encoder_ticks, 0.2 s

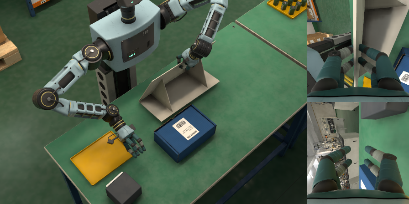R joints 69 84 -118 136 -30 -56 -69, 451 -288 936, 92 0 -40, -40 0 -92, 30, tips 19 -23 131, 19 23 131, -19 23 131, -19 -23 131. L joints -43 139 44 127 -39 78 56, 260 160 1049, -51 0 -86, 86 0 -51, 0, tips 18 7 130, 19 -6 130, -19 -6 131, -19 6 131. Torso joints 734. Base. Camera 1193 -817 2500, -46 39 -80, 65 76 -1
2836,3009,707,3599,1703,1407,1258,30,19,-23,131,19,23,131,-19,23,131,-19,-23,131,1562,3626,2545,3496,1606,2931,2689,0,18,7,130,19,-6,130,-19,-6,131,-19,6,131,734,0,0,2048

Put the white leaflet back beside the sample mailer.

2836,3009,707,3598,1702,1408,1258,30,19,-23,132,19,23,131,-19,23,131,-19,-23,131,1553,3629,2540,3484,1601,2931,2680,0,18,-13,119,19,29,103,-19,31,101,-19,-30,102,734,0,0,2048
